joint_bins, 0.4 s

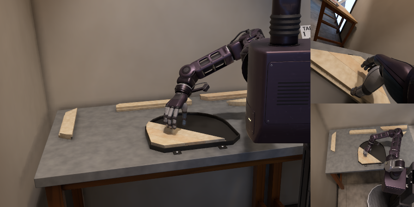R joints 74 101 -100 106 139 -51 -84, 313 -354 54, 1 19 -98, 49 86 17, 60, tips 13 4 105, 18 77 105, 4 76 105, -10 77 102, -23 78 91. Torso joints 653. Base. Camera 253 804 527, 12 -94 -32, -99 -11 -5

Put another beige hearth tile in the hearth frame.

120 144 164 162 71 135 204 196 128 127 128 128 128 128 128 128 128 128 128 128 128 128 128 128 128 128 128
